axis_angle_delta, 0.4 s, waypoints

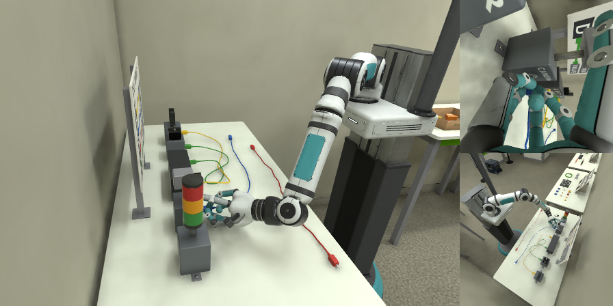R 707 280 60, 74 -60 -29, -49 -79 37, 8, tips 0 -14 140, 111 -36 130, -1 2 142, 12 -17 93, -26 -6 153. Base. Camera 838 958 597, -24 -86 -46, -97 24 5

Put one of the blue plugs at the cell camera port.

position: 0.4 0.1 0.0; rotation: 0.34 0.94 -0.10 0.8; gripper: 1.0; thumb: 0.0 0.0 0.0; index: 0.0 0.0 0.0; middle: -0.4 -0.4 -0.3; ring: 0.0 0.0 0.1; little: 1.0 0.2 -0.4
base: 0.0 0.0 0.0
